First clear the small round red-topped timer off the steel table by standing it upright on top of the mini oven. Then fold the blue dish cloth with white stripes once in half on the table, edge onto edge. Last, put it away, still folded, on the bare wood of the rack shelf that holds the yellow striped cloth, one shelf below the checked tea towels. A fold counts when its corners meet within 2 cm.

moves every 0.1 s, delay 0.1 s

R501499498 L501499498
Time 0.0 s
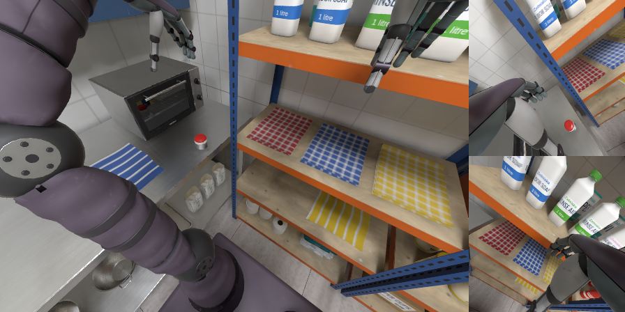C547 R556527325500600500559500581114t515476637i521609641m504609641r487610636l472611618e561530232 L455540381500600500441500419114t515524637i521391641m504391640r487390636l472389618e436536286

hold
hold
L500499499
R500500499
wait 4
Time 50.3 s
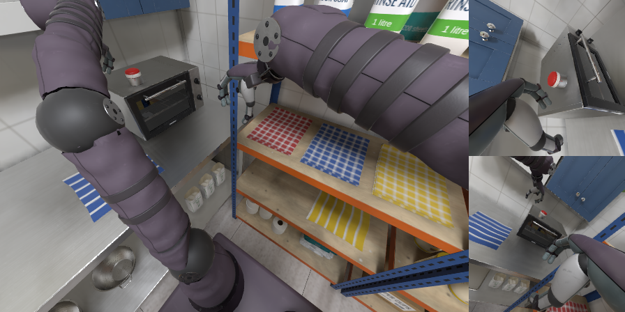C547 R498564355483597516438477575068t515501640i524583640m506584640r491532570l478532563e562533245 L375562411455588513487508401060t515495640i524421640m506421640r491468569l478469562e442537304

Li500498500m500498500
hold
hold
hold
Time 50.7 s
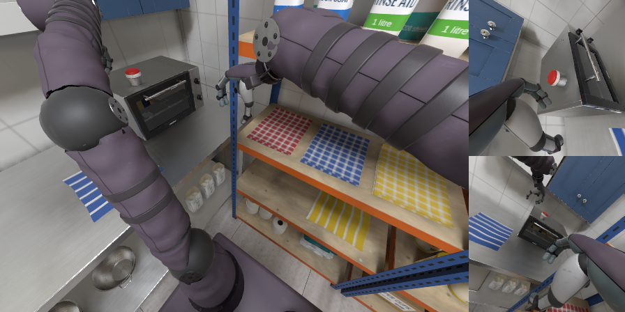C547 R497564355482597516437476574068t515500640i524583640m506584640r491532570l478532563e562533246 L375562410456589513488508401063t515497640i524419641m506419640r491468570l478468563e443537304

R501499498
R501499497 L501500498
R501498497
hold
R501499498
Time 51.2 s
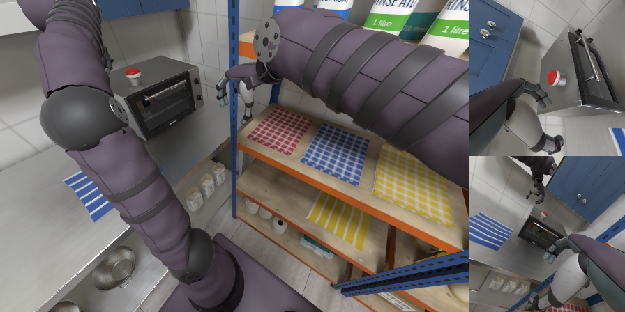C547 R497564355482597516437476574068t515500640i524583640m506584640r491532570l478532563e562533246 L375562410456589513488508401063t515497640i524419641m506419640r491468570l478468563e443537304

L500499498
hold
hold
hold
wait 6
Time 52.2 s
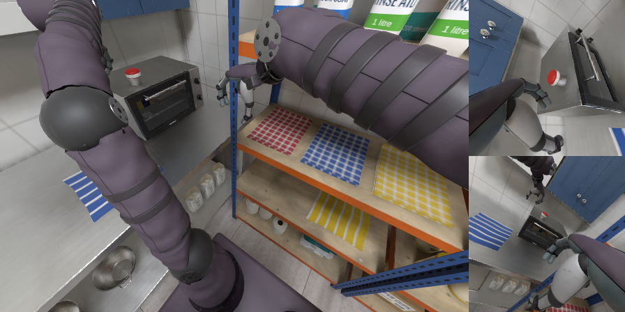C547 R497564355482597516437476574068t515500640i524583640m506584640r491532570l478532563e563533246 L375562410456589513488508401063t515497640i524419641m506419640r491468570l478468563e443537304

hold
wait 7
L499503497500499499500
L495510494499496497500
L489520491498493494500
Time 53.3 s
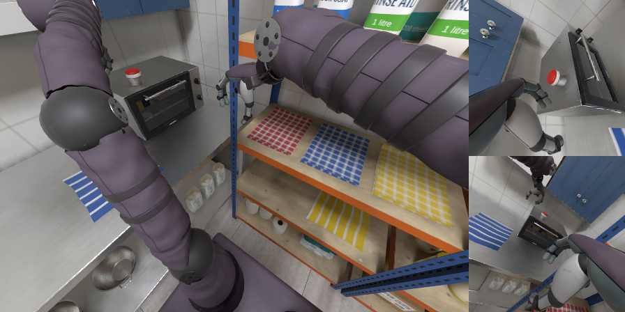C547 R497564355482597516437476574068t515500640i524583640m506584640r491532570l478532563e563533246 L374563410456589512489508401063t515497640i524419641m506419640r491468570l478468563e443537304

L484530488496489491500
L481539486496486489500
L479548484495483487500e469512492
L478553483495481487500e465514489
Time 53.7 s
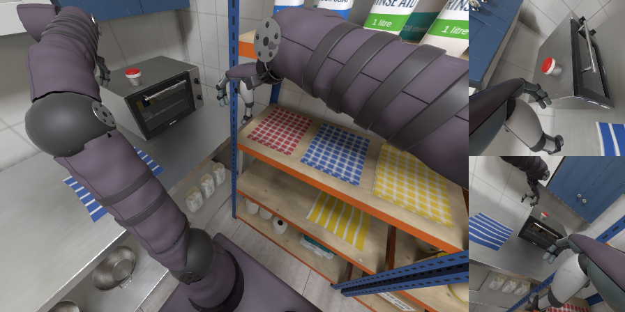C547 R497564355482597516437476574068t515500640i524583640m506584640r491532570l478532563e563533246 L369574406465594503502504400063t515497640i524419641m506419640r491468570l478468563e437539303

L479557483496479487500e460518487
L481557484497478488500e460520486
L484556486498478488500e460523485
L488553489500478490500e460524484
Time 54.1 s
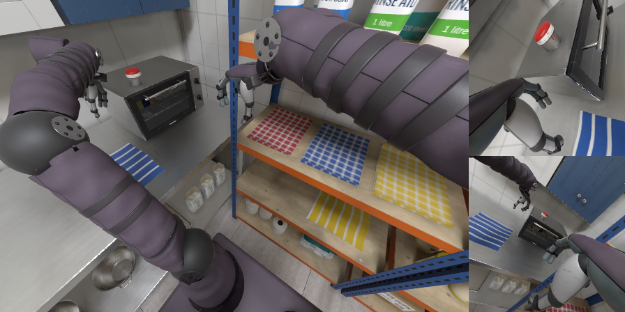C547 R497564355482597516437476574068t515500640i524583640m506584640r491532570l478532563e563533246 L364591401478597492524498403063t515497640i524419641m506419640r491468570l478468563e425544299

L492549492502479491500e462526484
L496542496504481493500e465526483
L499535499506483494500e468526484
L501528501507485495500e472525485
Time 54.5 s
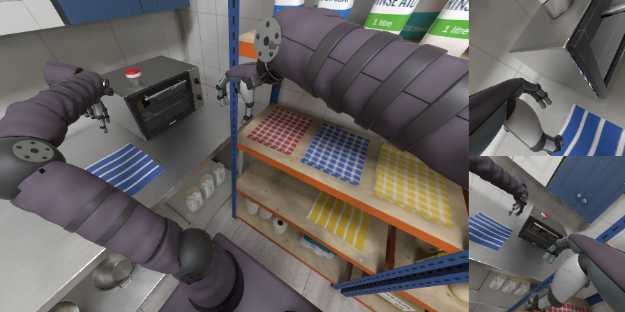C547 R497564355482597516437476574068t515500640i524583640m506584640r491532570l478532563e563533246 L361610398493599490548494413063t515497640i524419641m506419640r491468570l478468563e413552294

L503522503507487496500e476523487
L503516503507489497500e481520490
L503510503506492498500e485515492
L502506501504495498500e490511495
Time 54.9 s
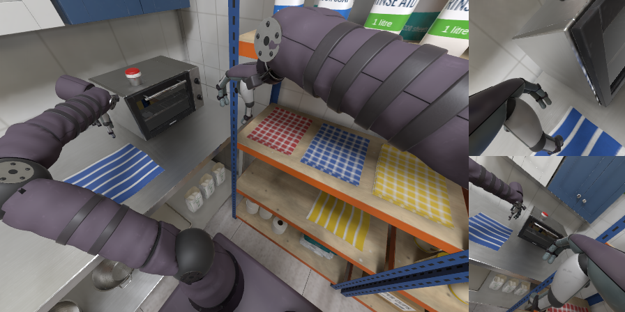C547 R497564355482597516437476574068t515500640i524583640m506584640r491532570l478532563e563533246 L362617400498600496560498420063t515497640i524419641m506419640r491468570l478468563e404560290

Le494506497
L501501499
L501499499501499500500
L501499499
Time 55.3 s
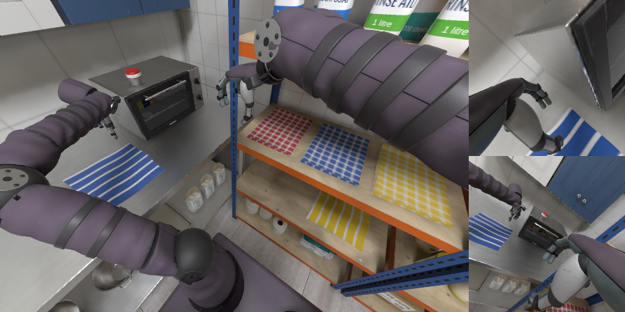C547 R497564355482597516437476574068t515500640i524583640m506584640r491532570l478532563e563533246 L362619400500600500563500422063t515497640i524419641m506419640r491468570l478468563e402562288

hold
hold
hold
hold
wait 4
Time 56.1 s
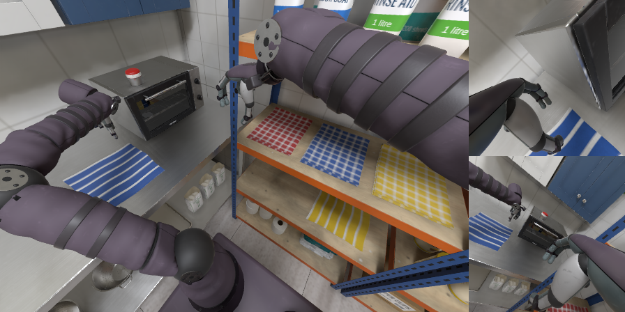C547 R497564355482597516437476574068t515500640i524583640m506584640r491532570l478532563e563533246 L362619401500600500564500423063t515497640i524419641m506419640r491468570l478468563e402562288

hold
hold
hold
hold
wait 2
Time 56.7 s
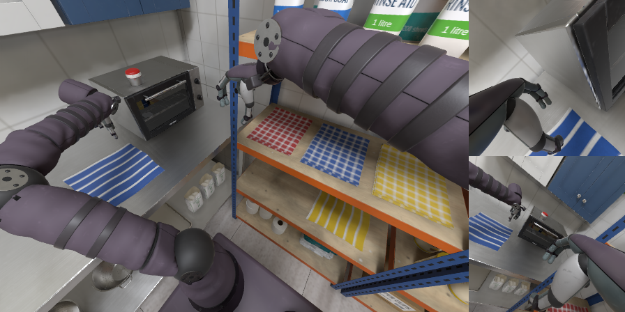C547 R497564355482597516437476574068t515500640i524583640m506584640r491532570l478532563e563533246 L362619401500600500564500423063t515497640i524419641m506419640r491468570l478468563e402562288

hold
hold
hold
hold
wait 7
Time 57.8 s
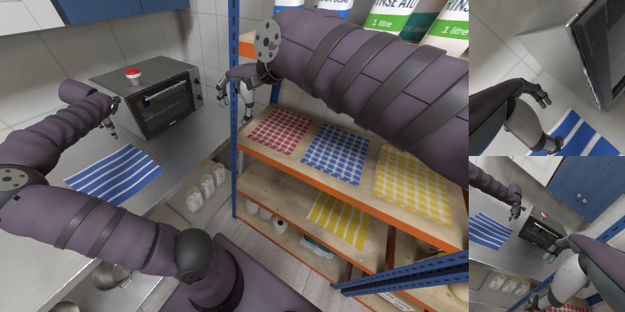C547 R497564355482597516437476574068t515500640i524583640m506584640r491532570l478532563e563533246 L362619401500600500564500423063t515497640i524419641m506419640r491468570l478468563e402562288

hold
hold
hold
hold
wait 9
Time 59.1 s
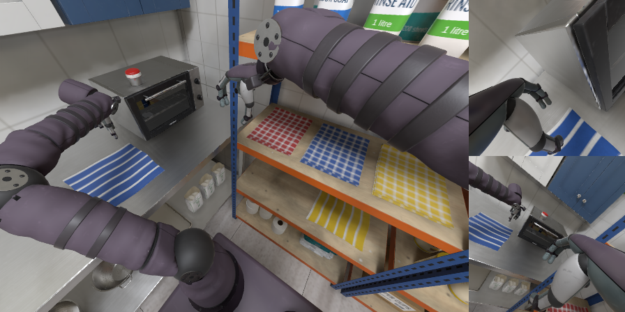C547 R497564355482597516437476574068t515500640i524583640m506584640r491532570l478532563e563533246 L362619401500600500564500423063t515497640i524419641m506419640r491468570l478468563e402562288

hold
hold
hold
hold
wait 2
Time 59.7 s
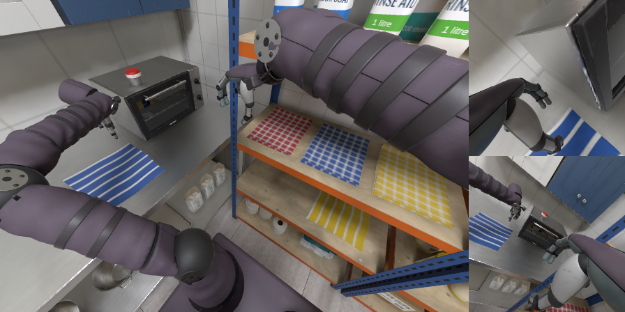C547 R497564355482597516437476574068t515500640i524583640m506584640r491532570l478532563e563533246 L362619401500600500564500423063t515497640i524419641m506419640r491468570l478468563e402562288

hold
hold
hold
hold
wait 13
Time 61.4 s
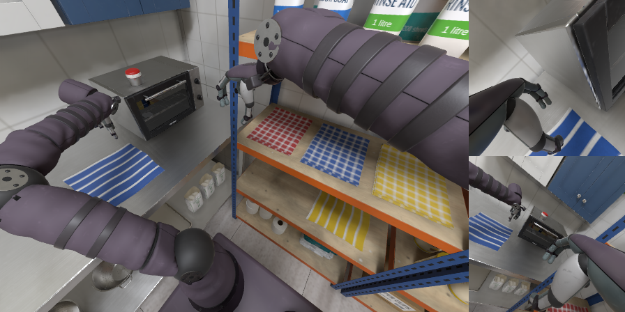C547 R497564355482597516437476574068t515500640i524583640m506584640r491532570l478532563e563533246 L362619401500600500564500423063t515497640i524419641m506419640r491468570l478468563e402562288

hold
hold
hold
hold
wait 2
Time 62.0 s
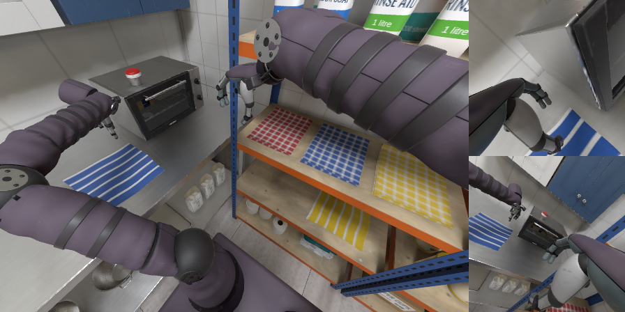C547 R497564355482597516437476574068t515500640i524583640m506584640r491532570l478532563e563533246 L362619401500600500564500423063t515497640i524419641m506419640r491468570l478468563e402562288

R494504500t500501500i500499500m500499500 L501500499
R486510502501498500500i501500500m500500501 L501501500t500498500
R472520505501497500500t500508500i500496500m500496500r500500499l500500499 L501503500t500494500i500503500m500502500r500500499l500500499
R461529508501495500500t500504500m500496500r500501500 L501505501500499500500t500497500i500504500m500504500r501500500l500500499
R452535510501495500500t500511500i499494500m500494499r500500499l500500499 L501506501t500495500i500503500m500502500r500500499
